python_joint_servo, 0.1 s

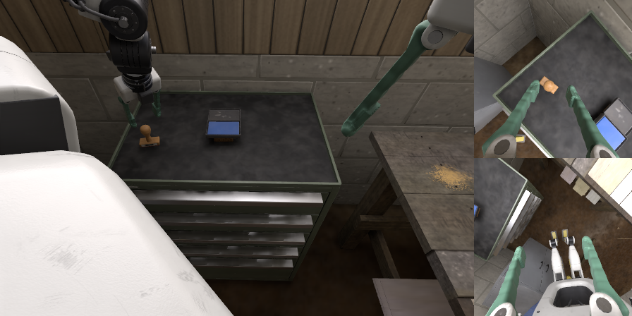R joints 168 -5 -99 90 -75 49 -173, 430 56 392, 0 0 -100, 0 -100 0, 124. L joints 11 114 -5 118 -68 -11 28, 389 670 118, 5 37 -93, 99 -10 1, 60. Torso joints 439. Camera 178 57 578, 47 49 -74, 72 -69 0
right.servo_j([2.936, -0.089, -1.728, 1.565, -1.317, 0.861, -3.013])
right.gripper.move(0.124)
left.servo_j([0.188, 1.987, -0.086, 2.068, -1.190, -0.188, 0.491])
left.gripper.move(0.060)
torso.move(0.439)

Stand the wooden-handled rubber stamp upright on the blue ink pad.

right.servo_j([2.938, -0.089, -1.735, 1.566, -1.306, 0.864, -3.011])
left.servo_j([0.158, 1.965, -0.096, 2.051, -1.178, -0.209, 0.486])
